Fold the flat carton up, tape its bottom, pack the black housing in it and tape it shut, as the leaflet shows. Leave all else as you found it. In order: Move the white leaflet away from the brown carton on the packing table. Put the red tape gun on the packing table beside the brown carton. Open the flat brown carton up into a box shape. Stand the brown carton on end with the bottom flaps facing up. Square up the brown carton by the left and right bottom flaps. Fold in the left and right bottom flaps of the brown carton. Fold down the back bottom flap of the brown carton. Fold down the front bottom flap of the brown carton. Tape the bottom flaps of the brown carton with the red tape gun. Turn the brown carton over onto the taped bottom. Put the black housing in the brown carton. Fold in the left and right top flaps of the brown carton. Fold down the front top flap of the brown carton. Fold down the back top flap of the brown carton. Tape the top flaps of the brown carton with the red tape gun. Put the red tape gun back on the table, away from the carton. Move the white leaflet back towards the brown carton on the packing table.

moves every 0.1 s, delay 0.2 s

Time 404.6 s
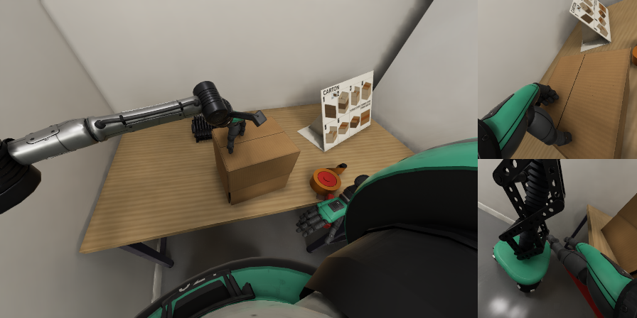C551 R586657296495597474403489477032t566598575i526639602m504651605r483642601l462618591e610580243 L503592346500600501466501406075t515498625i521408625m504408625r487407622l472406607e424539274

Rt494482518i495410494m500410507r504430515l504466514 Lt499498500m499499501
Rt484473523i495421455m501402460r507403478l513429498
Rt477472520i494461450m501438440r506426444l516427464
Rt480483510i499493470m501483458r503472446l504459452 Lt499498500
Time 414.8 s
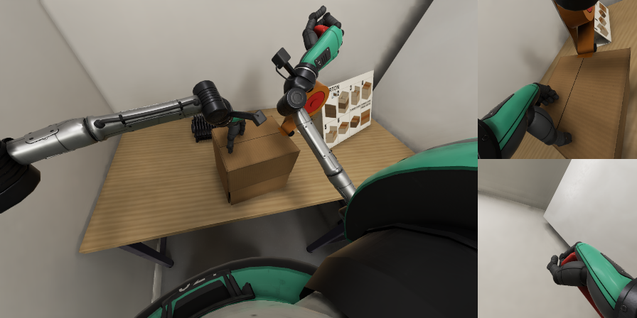C551 R552520379493473596582443490000t537564602i520535573m505533573r490535570l477538554e581593282 L503592346500600501466501406076t515499624i521408625m504408625r487407622l472406607e424539274

R491501498498500505500r501507478
R485500496499501502500r501507476
R482499495500501501500
R481498495500501501500
R481498495500500501500r501507478
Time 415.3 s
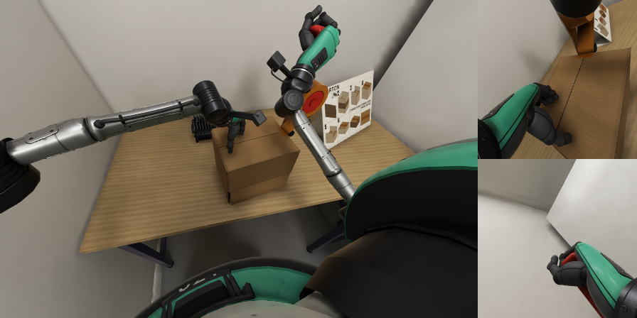C551 R547520377492471595578438488000t537564602i520535573m505533573r490535570l477538554e582593282 L503592346500600501466501406076t515499624i521408625m504408625r487407622l472406607e424539274

R482498496500500501500r501507476 Lt501498500
R483498496500500500500m500508480 Lm500497500
R485499496500500500500
R491500498
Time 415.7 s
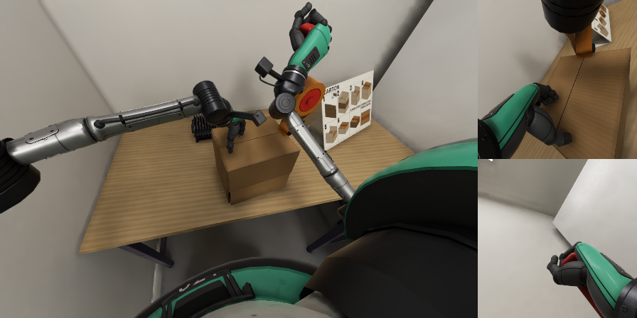C551 R540518375489469594574434487000t537564602i520535573m506533573r490534570l477538554e581593283 L503592346500600501466501406075t515498624i521408625m504408625r487407622l472406607e424539274

Rr501508478
Rr501508477 Lt500499500m500499501
Rr501508478
R500500502r501508477
